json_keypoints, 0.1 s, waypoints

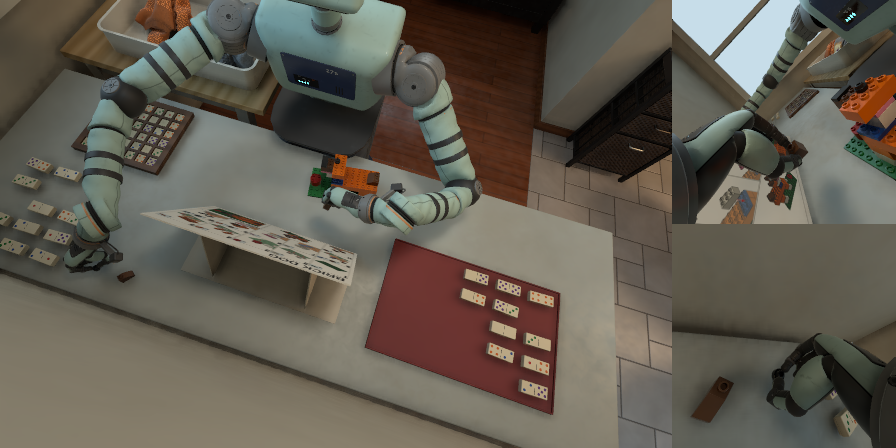R 730 -384 767, 6 0 -100, 66 -75 4, 4, tips 15 26 90, 15 49 91, 5 36 56. L 422 119 868, -10 -42 -90, 1 91 -42, 4, tips 16 -28 104, 15 -50 105, 6 -38 53. Base. Camera 777 199 1597, -39 -6 -92, -30 95 6
{"right": {"points": [722.5, -383.9, 886.3, 722.2, -374.7, 766.0, 738.3, -393.1, 767.0], "thumb": [15.2, 25.8, 90.0], "index": [15.2, 49.4, 91.5], "middle": [5.2, 36.4, 55.9]}, "left": {"points": [433.8, 169.1, 976.9, 422.0, 129.9, 863.4, 421.6, 108.2, 873.5], "thumb": [15.9, -27.6, 104.1], "index": [15.0, -50.1, 105.2], "middle": [5.6, -38.0, 52.9]}, "base": [0.0, 0.0, 0.000]}

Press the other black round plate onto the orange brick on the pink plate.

{"right": {"points": [691.9, -383.9, 893.6, 690.5, -374.7, 773.4, 707.0, -389.7, 774.2], "thumb": [15.4, 27.5, 89.2], "index": [16.1, 47.2, 90.5], "middle": [5.1, 36.5, 55.9]}, "left": {"points": [433.8, 168.6, 976.8, 422.1, 127.8, 864.2, 421.8, 109.6, 872.5], "thumb": [17.4, -42.8, 99.0], "index": [16.2, -34.5, 99.1]}, "base": [0.6, -0.8, 0.000]}
